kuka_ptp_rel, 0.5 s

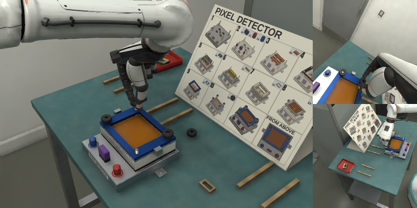R joints 17 10 94 11 91 -123, 574 -11 110, 0 0 -100, 34 94 0, 9, tips 22 45 177, 22 87 178, 10 64 89, -14 60 80, -31 59 72. Torso joints 355. Base. Camera 68 -517 611, 61 52 -59, 64 -77 -2

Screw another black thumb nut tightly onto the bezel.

PTP_REL {A1 -0.14, A2 0.68, A3 -0.40, A4 0.21, A5 -0.40, A6 0.09}
GRIP(0.0)
